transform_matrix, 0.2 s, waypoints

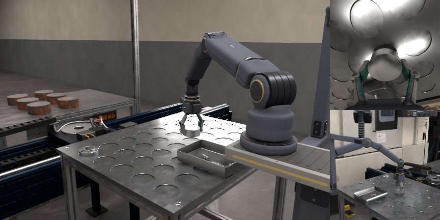R 586 -300 47, 0 0 -100, -38 -93 0, 75. Camera -172 654 456, 67 -70 -25, -72 -69 -1
matrix: 0.926 -0.377 -0.001 0.586 -0.377 -0.926 0.002 -0.300 -0.002 -0.002 -1.000 0.047; gripper: 0.075

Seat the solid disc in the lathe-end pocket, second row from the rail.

matrix: 0.926 -0.377 -0.002 0.586 -0.377 -0.926 0.003 -0.300 -0.003 -0.002 -1.000 0.059; gripper: 0.066
